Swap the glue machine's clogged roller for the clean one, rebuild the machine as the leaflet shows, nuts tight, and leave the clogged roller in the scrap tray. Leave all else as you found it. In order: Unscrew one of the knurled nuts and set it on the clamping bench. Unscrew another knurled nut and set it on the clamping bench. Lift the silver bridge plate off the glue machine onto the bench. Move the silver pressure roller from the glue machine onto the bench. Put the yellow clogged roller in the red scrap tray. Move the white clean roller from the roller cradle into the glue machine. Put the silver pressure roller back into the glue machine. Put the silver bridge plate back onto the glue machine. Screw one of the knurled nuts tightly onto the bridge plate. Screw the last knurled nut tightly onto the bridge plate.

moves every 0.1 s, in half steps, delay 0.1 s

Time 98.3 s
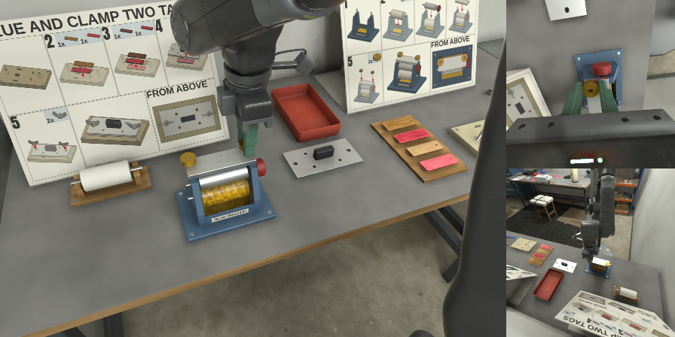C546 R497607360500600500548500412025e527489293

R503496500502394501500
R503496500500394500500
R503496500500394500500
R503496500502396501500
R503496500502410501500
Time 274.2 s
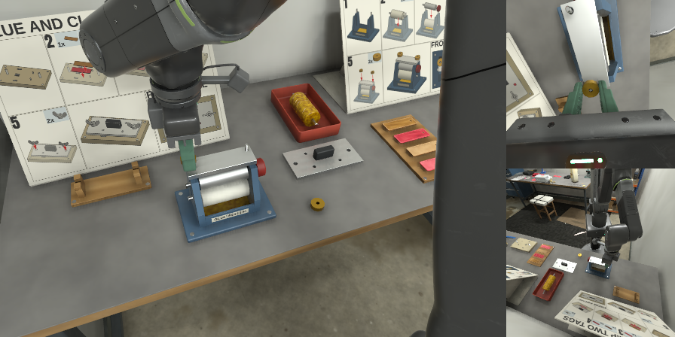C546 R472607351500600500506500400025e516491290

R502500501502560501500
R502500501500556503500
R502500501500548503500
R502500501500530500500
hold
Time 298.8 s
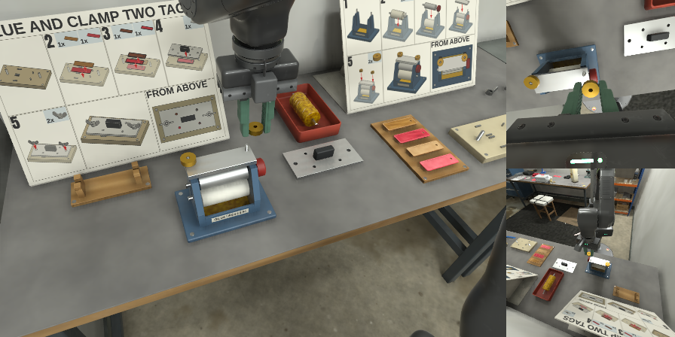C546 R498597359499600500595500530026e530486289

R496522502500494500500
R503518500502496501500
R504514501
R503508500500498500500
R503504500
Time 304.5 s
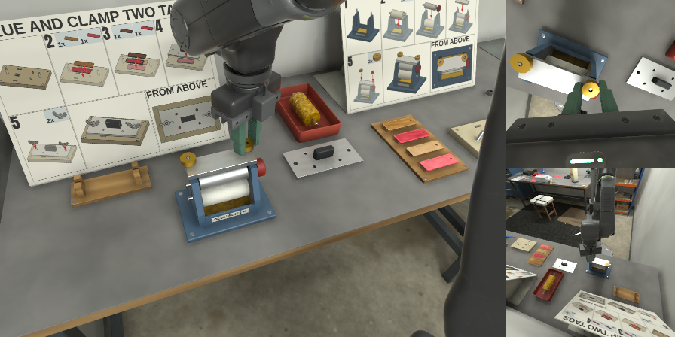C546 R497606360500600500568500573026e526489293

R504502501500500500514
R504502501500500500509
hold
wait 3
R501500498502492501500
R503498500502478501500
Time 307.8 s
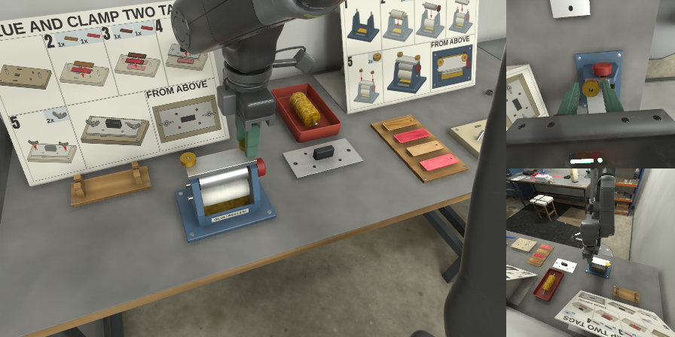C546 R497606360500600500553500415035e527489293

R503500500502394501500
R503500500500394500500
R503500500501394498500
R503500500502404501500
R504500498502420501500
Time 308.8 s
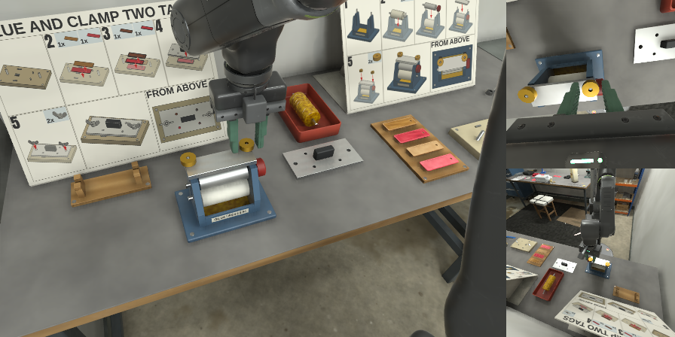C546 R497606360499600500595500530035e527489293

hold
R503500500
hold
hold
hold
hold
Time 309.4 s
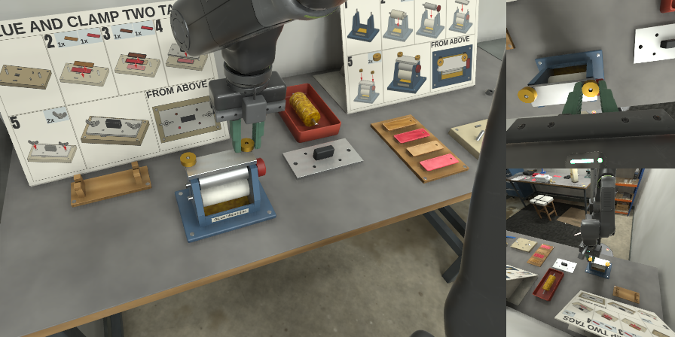C546 R497606360500600500595500530025e527489293

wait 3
R503502500500514500500
R503502500500530500500
R503502500499546502500
R503502500499560502500
R503502500500580500500
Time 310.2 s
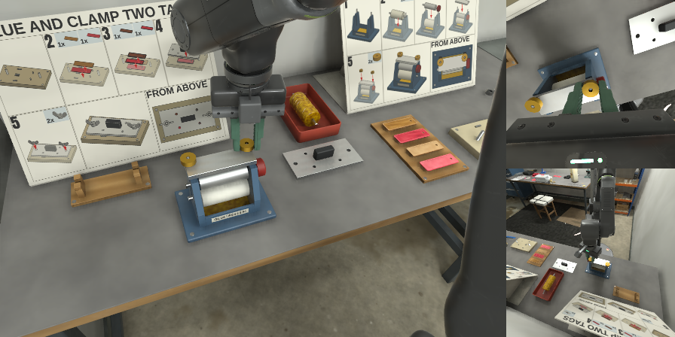C546 R497606360499600500600501498025e527489293

R503502500500598500500
R503502500500604500500
R503502500500606500500
R503502500500606500500
R503502500499606502500
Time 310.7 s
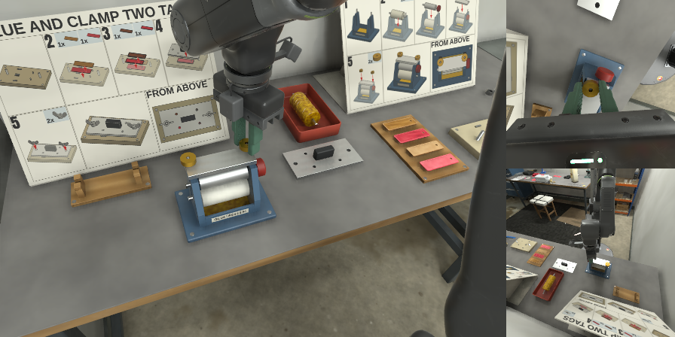C546 R497606360500600501556500417025e527489293

R503502500499606502500
R503502500500606500500
R503502500500604500500
R503502500499606502500
R503502500499606502500
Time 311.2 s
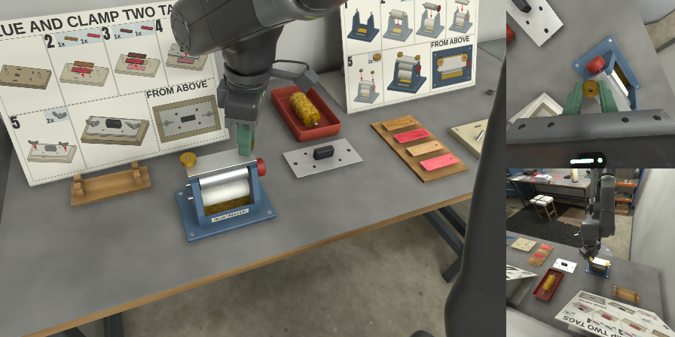C546 R497606360500600500461500408025e527489293

R503502500500606500500
R503502500500606500500
R502502501499606502500
R503502503499606502500
R504502501500606500500
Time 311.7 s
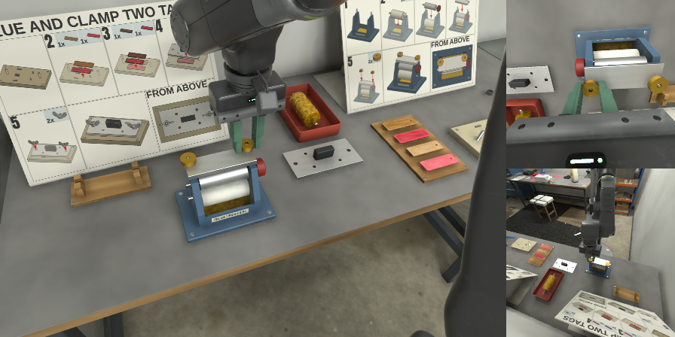C546 R497606360500600500402500482024e526489293

R504502501500606500500
R503502500500606500500
R503502500500606500500
R503502500500604500500
R503502500500604500500
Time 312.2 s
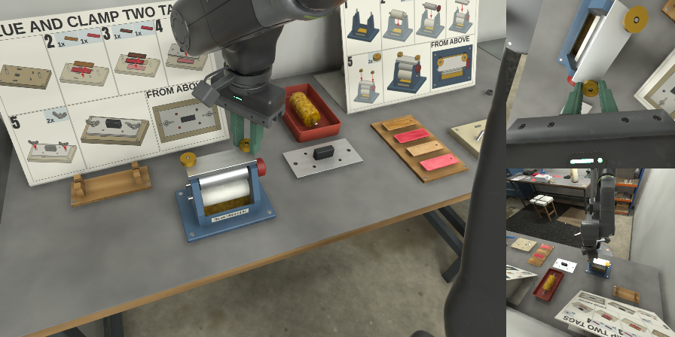C546 R497607360500600500431500572024e526489293

R503502500500606500500
R503502500500606500500
R503502500500606500500
R503502500500606500500
R503502500500604500500
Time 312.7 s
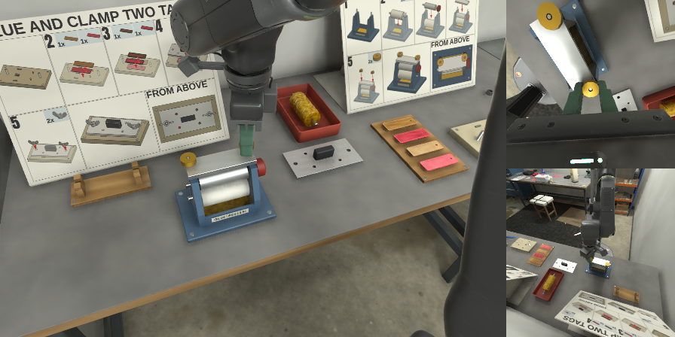C546 R497607360500600500522500597024e526489293

R503502500500588500500
R503502500500568500500
R503500500502540501500
hold
R503500500500502500500
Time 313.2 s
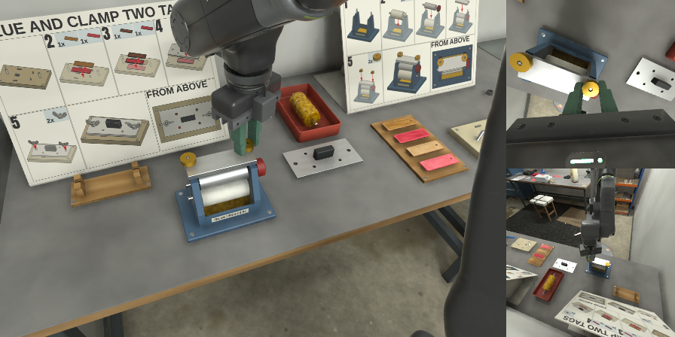C546 R497607359500600500568500574024e527489293

hold
hold
R503500500500500500515
R503500500500500500511
hold
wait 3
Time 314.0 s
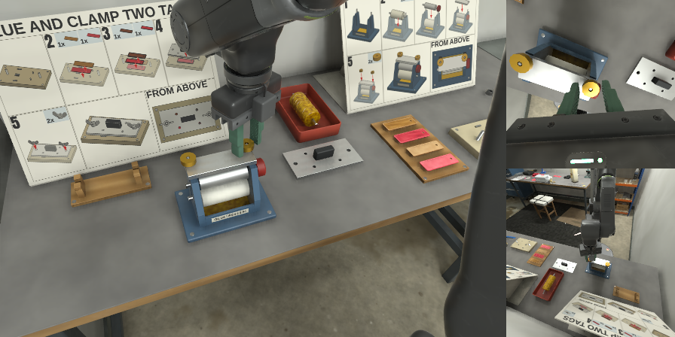C546 R497607359500600500568500573035e527489293

R503502500499498502500
R504502501499486502500
R504500501500472500500
R503500500500454500500
R503500500500438500500
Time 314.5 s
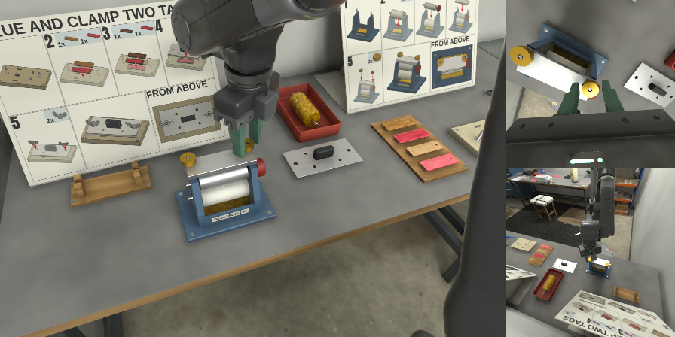C546 R497607360500600500552500586035e527489293

R503500500502420501500
R503500500502406501500
R504500498500398500500
R503502500500396500500
R503502500500396500500
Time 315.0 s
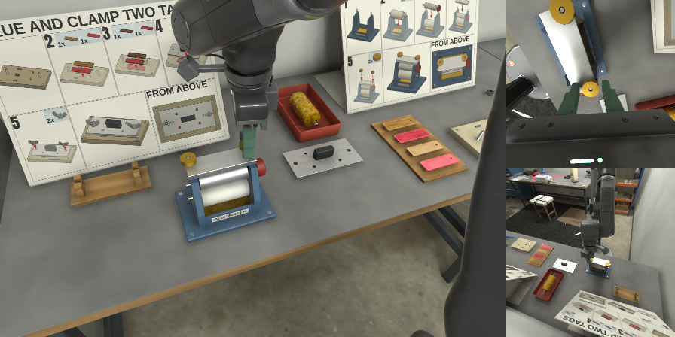C546 R497607360500600500468500595035e527489293

R503500500500396500500
R503500500500396500500
R504500501500396500500
R504500501500398500500
R503500500500398500500
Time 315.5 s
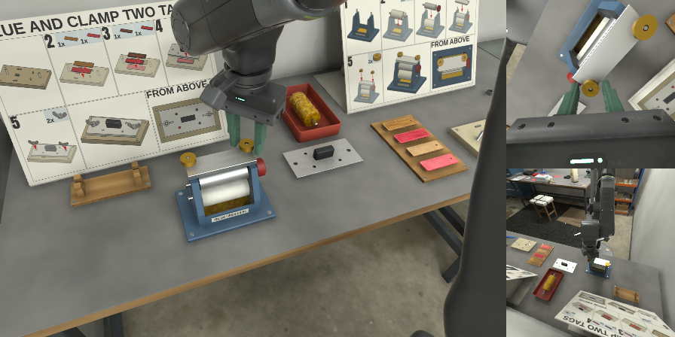C546 R497607360500600500404500527035e527489293

R503500500500396500500
R503500500500396500500
R503500500500396500500
R503502500500396500500
R503502500500396500500
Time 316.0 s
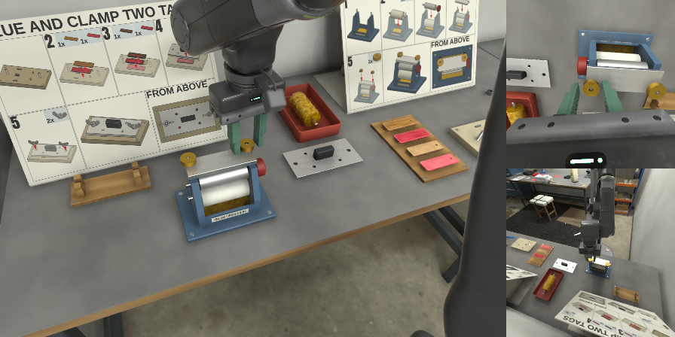C546 R497607360500600500423500436035e526489294

R503500500502396501500
R503500500502396501500
R504500498500396500500
R503500500500396500500
R503500500500398500500
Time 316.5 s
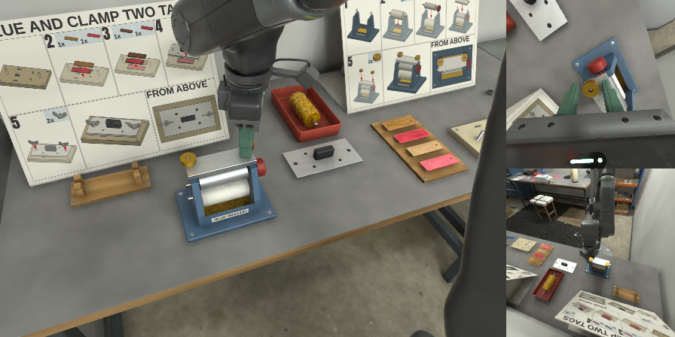C546 R497607360500600500510500401035e527489293

R503500500500398500500
R503500500500396500500
R503500500500396500500
R503500500502396501500
R503502500502396501500
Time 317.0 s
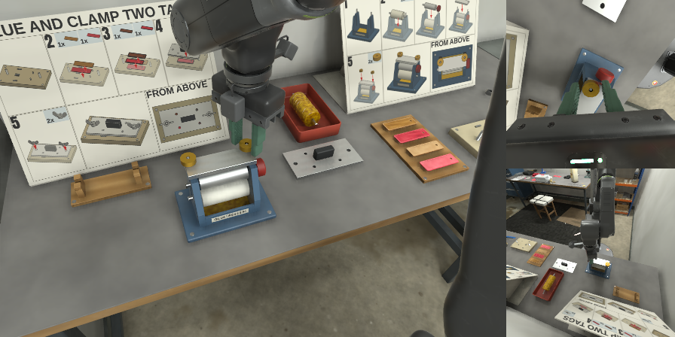C546 R497607360500600500588500452035e527489293

R503502500500400500500
R503500500500412500500
R503500500500430500500
R504500498502460501500
hold
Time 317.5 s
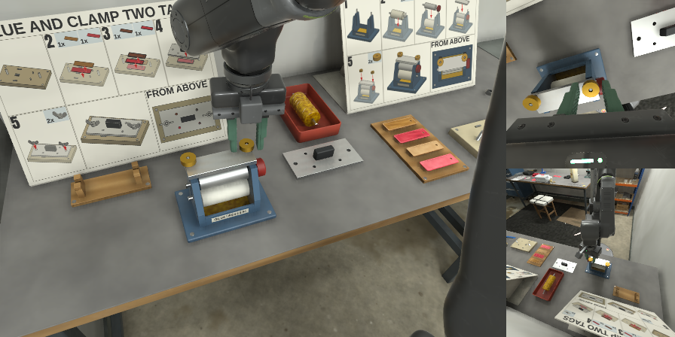C546 R497607360500600500598500520035e527489293

hold
R503500503500502500465
hold
hold
hold
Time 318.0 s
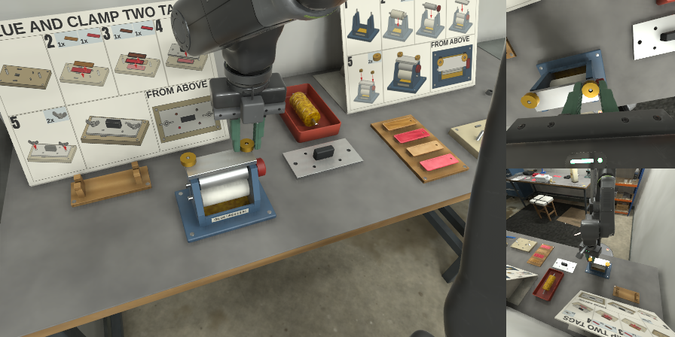C546 R497607360499600500598501520025e527489293

hold
hold
R504502498500512500500
R504502498500528500500
R504502498500546500500
R503504500500562500500
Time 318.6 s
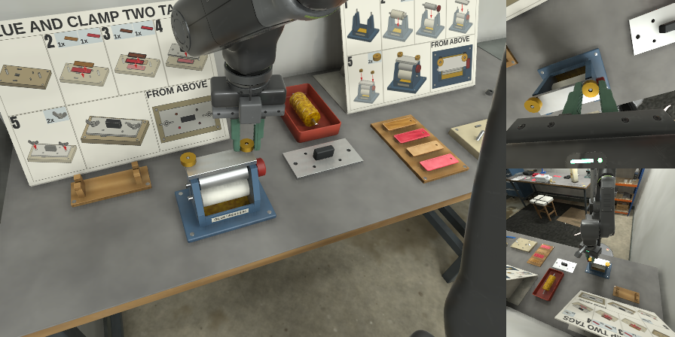C546 R497607360499600501600501501024e527489293

R503502500499580502500
R503502500499596502500
R503502500499602502500
R503502500500604500500
R503502500500604500500
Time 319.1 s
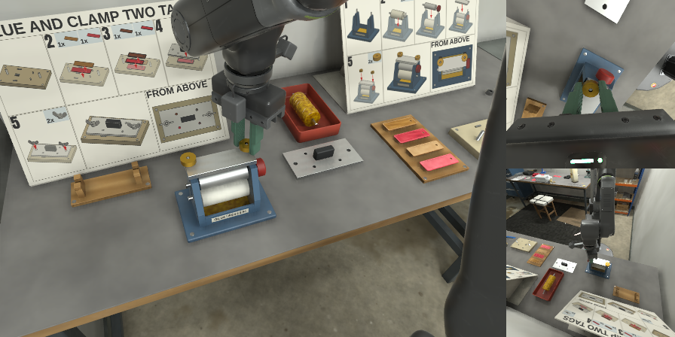C546 R497607360500600501565501424024e527489293

R503502500499604502500
R503502500499604502500
R503502500500604500500
R503502500500604500500
R503502500499604502500
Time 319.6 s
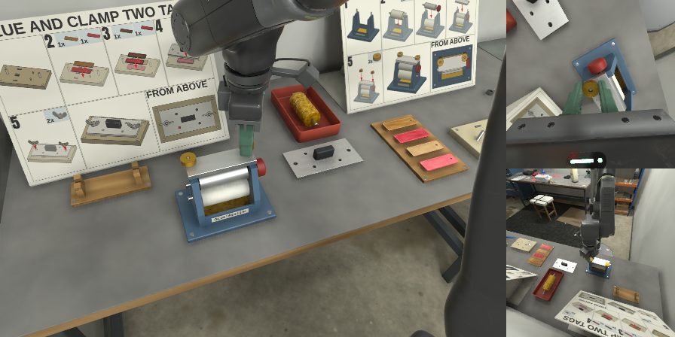C546 R497607360500600500474500403024e527489293

R502502501499604502500
R502502501499604502500
R502502501500602500500
R502502501499602502500
R503502503499604502500
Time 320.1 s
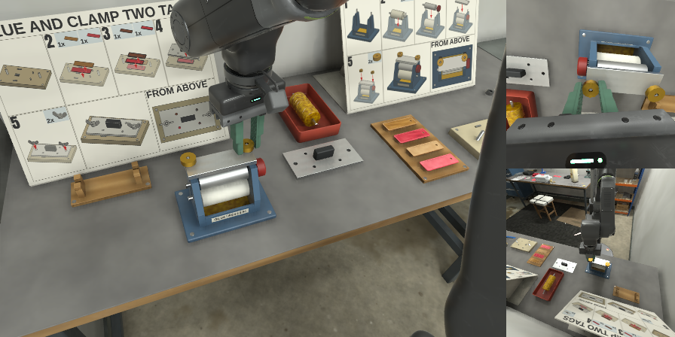C546 R497607360500600500406500466024e526489293

R503502503500604500500
R503502503500604500500
R503502503500604500500
R504502501502604501500
R504502501502604501500
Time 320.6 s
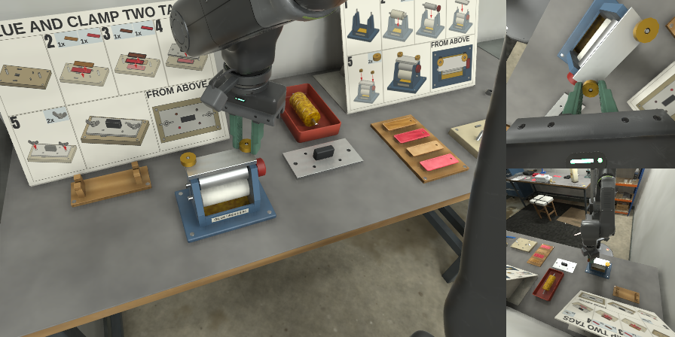C546 R497607360500600500419500559024e526489293

R504502501500604500500
R504502501500604500500
R504502501500604500500
R504502501500604500500
R504502501500604500500
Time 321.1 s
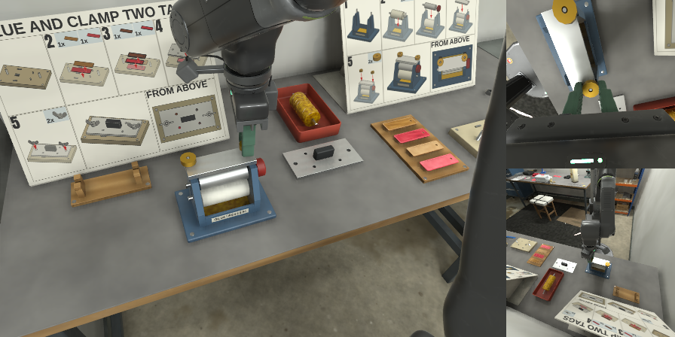C546 R497607360500600500503500600024e526489294

R504502501500602500500
R504502501500588500500
R504502501500568500500
R504500501500540500500
hold
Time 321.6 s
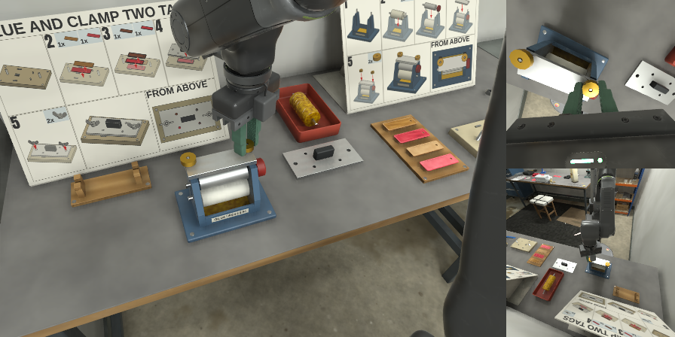C546 R497607360500600500567500574024e526489294

hold
hold
R504500501500498500514
R504500501500498500511
hold
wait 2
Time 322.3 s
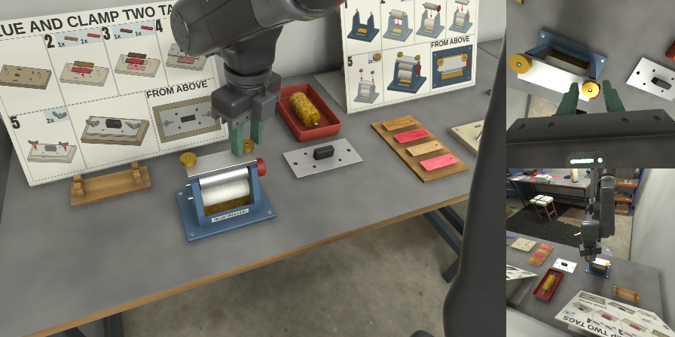C546 R497607360500600500568500573035e526489294

hold
R501502498502492501500
R503502500502480501500
R504500498500464500500
R503498500500448500500
R503500500500428500500
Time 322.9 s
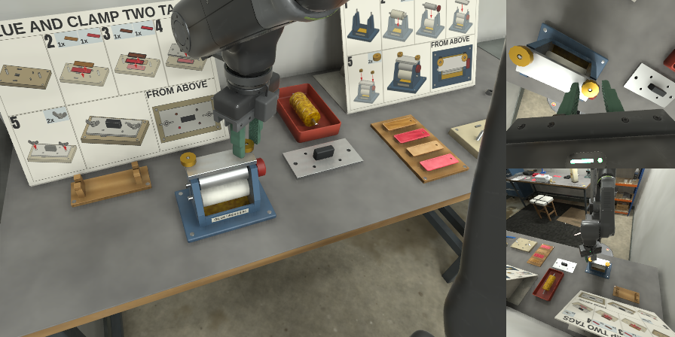C546 R497607360500600500552500586035e527489293

R503502500500410500500
R503502500500398500500
R503500500500392500500
R503500500500392500500
R503500500500392500500
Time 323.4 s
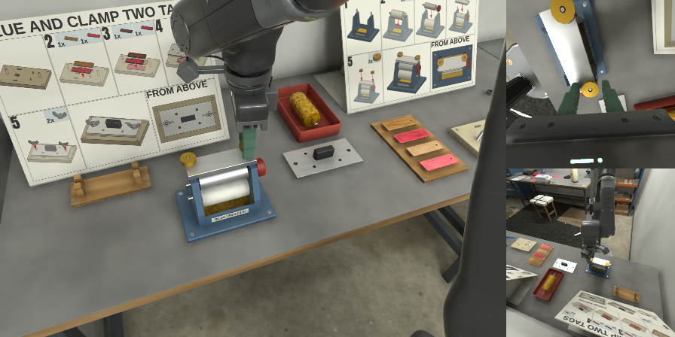C546 R497607360500600500466500594035e526489293

R503500500500392500500
R503500500500394500500
R503500500500394500500
R503500500500392500500
R503502500500392500500
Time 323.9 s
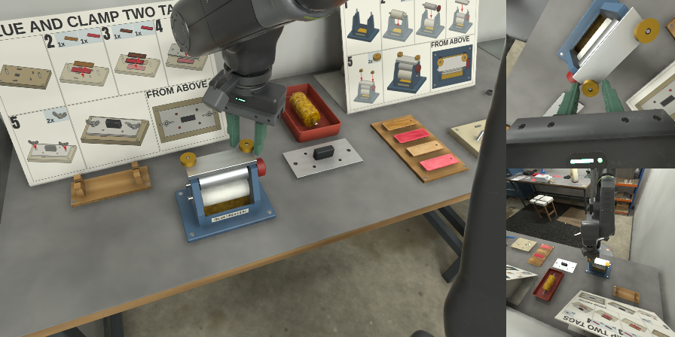C546 R497607360500600500402500522035e527489293

R503502500500392500500
R503500500500392500500
R504500501500392500500
R506500500500392500500
R504500498500394500500
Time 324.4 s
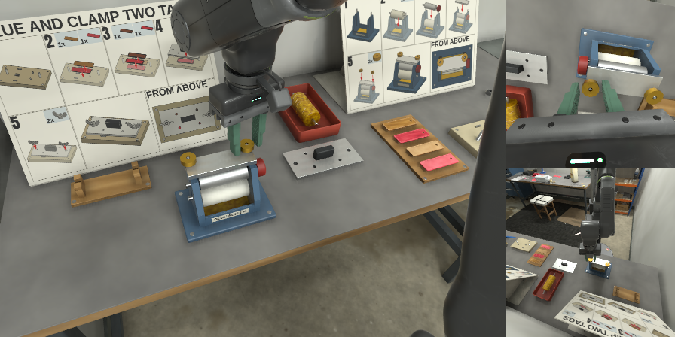C546 R497607360500600500430500429035e527489294

R503500500500394500500
R503502500500392500500
R503502500502392501500
R503500500502392501500
R503498500500392500500
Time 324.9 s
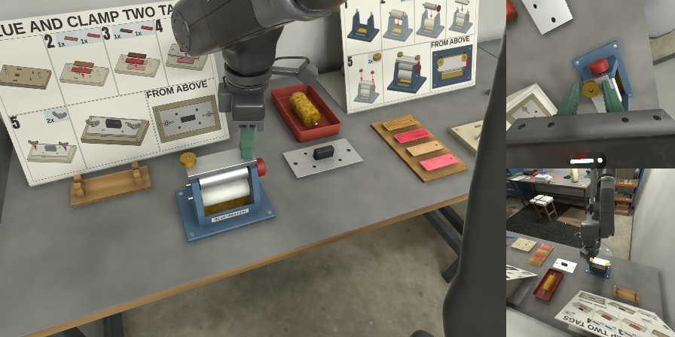C546 R497607360499600500523500403035e527489294

R503500500500392500500
R503500500502394501500
R503500500502394501500
R503500500500392500500
R503502500500392500500
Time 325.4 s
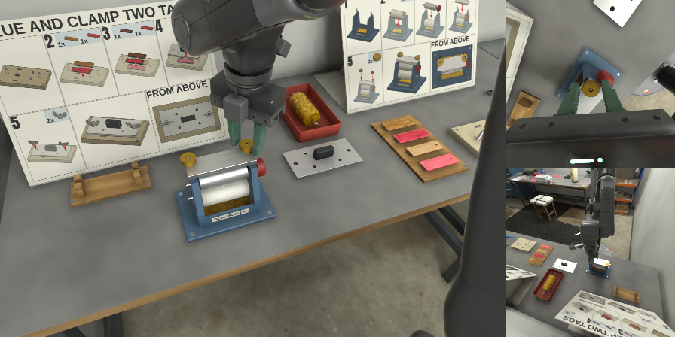C546 R497607360499600500594501467035e526489294

R504502501502402501500
R506500500502418501500
R504500498500446500500
R503500500500476500500
hold
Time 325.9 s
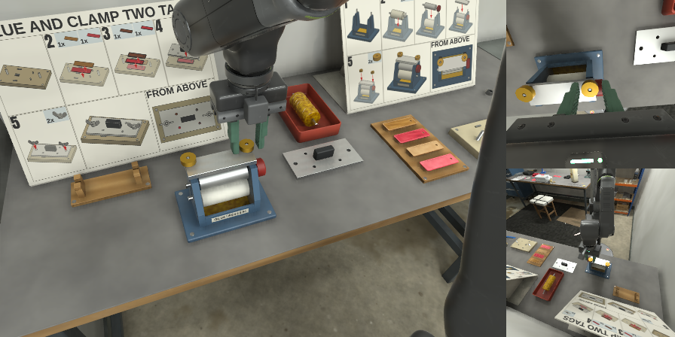C546 R497607359499600500593501537035e527489294

R503500500
R503500500500500500465
hold
hold
hold
hold
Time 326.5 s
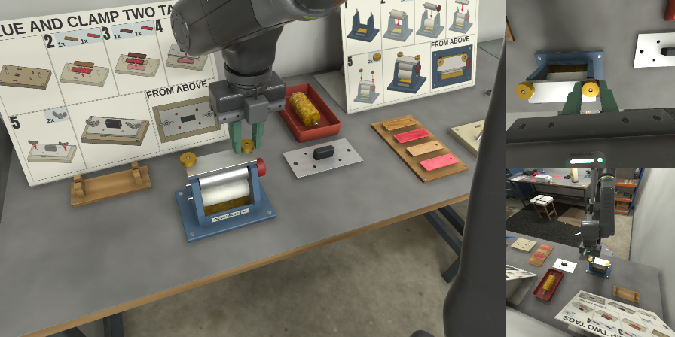C546 R497607360499600500592500538026e526489294

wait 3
R503502500500514500500
R503502500500530500500
R503502500500546500500
R503502500500560500500
R503502500500578500500
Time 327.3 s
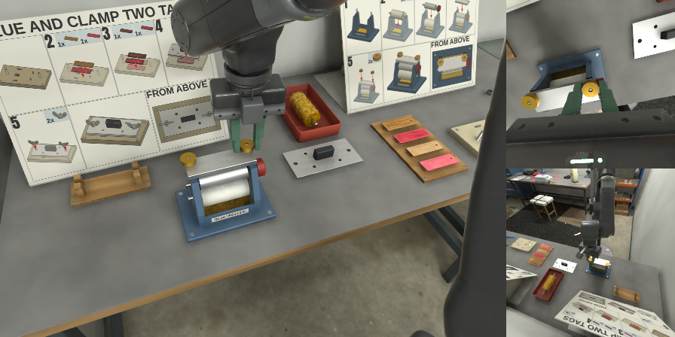C546 R497607360500600500600500507026e526489294

R503502500500592500500
R503502500500598500500
R503502500500600500500
R503502500500600500500
R503502500500600500500
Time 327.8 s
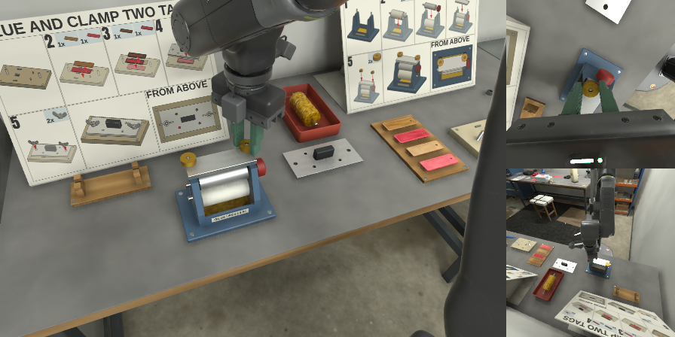C546 R497607360500600501567500426026e526489293

R503502500499600502500
R503502500499600502500
R503502500500600500500
R503502500500600500500
R503502500499600502500
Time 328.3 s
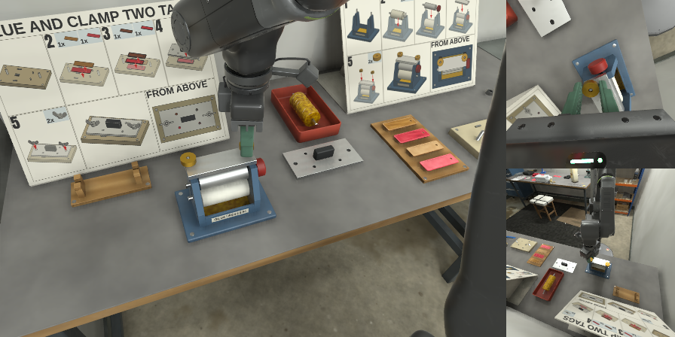C546 R497607360500600500480500402026e526489293

R503502500499600502500
R502502501499600502500
R502502501499600502500
R504502501499600502500
R504502501499600502500
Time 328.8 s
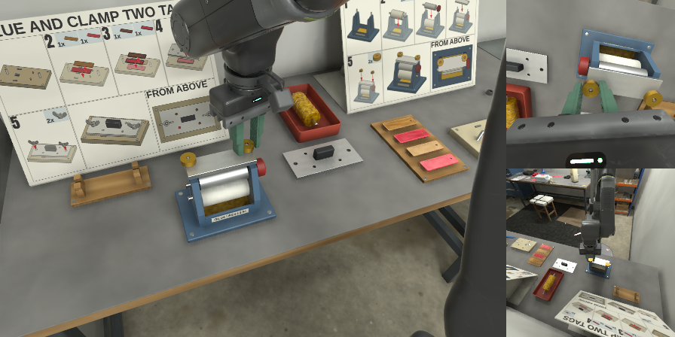C546 R497607360500600500409500458026e526489293

R504502501499600502500
R503502503499600502500
R503502503499600502500
R504502501502600501500
R504502501502600501500
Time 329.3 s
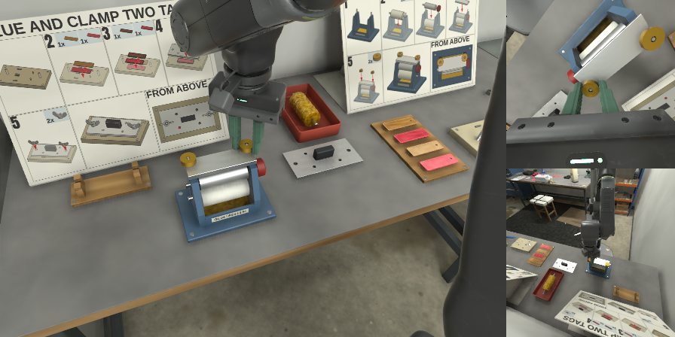C546 R497607360500600500412500548026e526489294

R504502501500600500500
R504502501500600500500
R504502501500600500500
R504502501500600500500
R504502501500600500500
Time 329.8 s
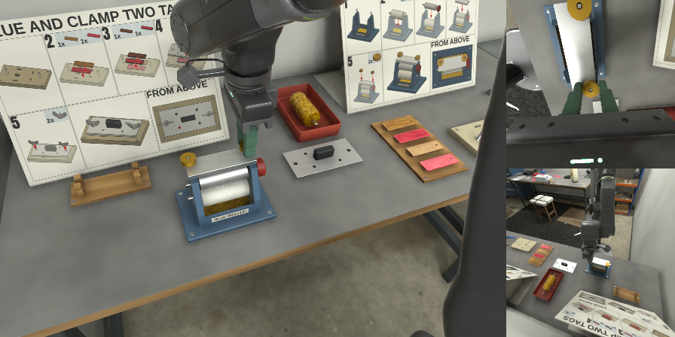C546 R497607360500600500487500599026e526489294

R504502501500600500500
R504502501500598500500
R504502501500586500500
R504502501500568500500
R504502501500538500500
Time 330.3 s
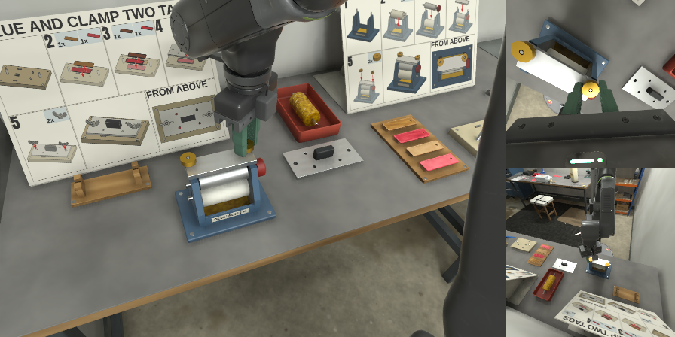C546 R497607360500600500563500577026e526489294

hold
R504500501500502500500
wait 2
R504500501500498500514
R504500501500498500509
hold
